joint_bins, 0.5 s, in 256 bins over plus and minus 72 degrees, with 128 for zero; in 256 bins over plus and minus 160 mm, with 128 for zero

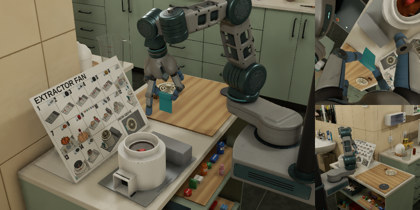R joints 21 -86 12 93 70 85 0, 412 142 220, -2 -24 -97, 100 -8 0, 45, tips 0 -32 156, 97 0 156, 0 32 157, -98 0 155. Torso joints 519. Base. Camera -161 1140 797, 46 -75 -47, -86 -51 -1

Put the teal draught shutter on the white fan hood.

120 127 144 104 115 132 148 48 128 128 128 128 128 128 128 128 128 128 128 128 128 128 128 128
